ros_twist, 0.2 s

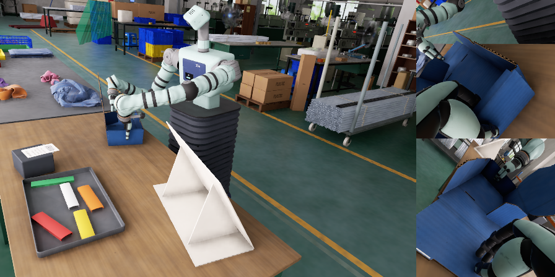R 439 -294 815, 8 9 -99, 57 82 12, 4, tips 9 33 103, 18 50 105, 4 50 106. L 573 61 839, 8 14 -99, 49 85 17, 3, tips 11 -29 104, 17 -45 104, 4 -45 104. Base. Camera 1300 1231 1462, -68 -61 -40, -70 71 10

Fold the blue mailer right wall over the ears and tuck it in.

right_twist: {linear: {x: -0.085, y: 0.034, z: -0.004}, angular: {x: -0.04, y: 0.01, z: -0.26}}
right_gripper: {position: 0.013}
right_thumb: {thumb_x: 0.004, thumb_y: -0.007, thumb_z: -0.001}
right_index: {index_x: 0.000, index_y: 0.000, index_z: 0.000}
right_middle: {middle_x: 0.000, middle_y: 0.000, middle_z: 0.000}
left_twist: {linear: {x: 0.000, y: 0.000, z: 0.000}, angular: {x: 0.00, y: 0.00, z: 0.00}}
left_gripper: {position: 0.000}
left_thumb: {thumb_x: 0.000, thumb_y: 0.000, thumb_z: 0.000}
left_index: {index_x: 0.000, index_y: 0.000, index_z: 0.000}
left_middle: {middle_x: 0.001, middle_y: 0.008, middle_z: -0.004}
cmd_vel: {linear: {x: 0.000, y: 0.000}, angular: {z: 0.00}}
